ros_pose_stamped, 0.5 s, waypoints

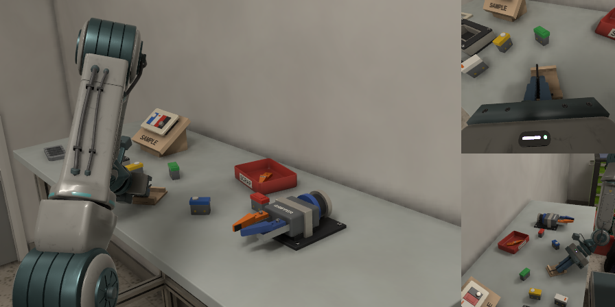R 486 468 21, 72 41 -56, 49 -87 0, 6. Camera -204 -649 550, 63 71 -33, 73 -68 -7
pose: {position: {x: 0.4860, y: 0.4685, z: 0.0212}, orientation: {x: -0.855, y: -0.225, z: -0.451, w: 0.120}}
gripper: {position: 0.0060}

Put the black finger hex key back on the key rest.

pose: {position: {x: 0.4859, y: 0.4685, z: 0.0335}, orientation: {x: -0.856, y: -0.223, z: -0.451, w: 0.119}}
gripper: {position: 0.0000}
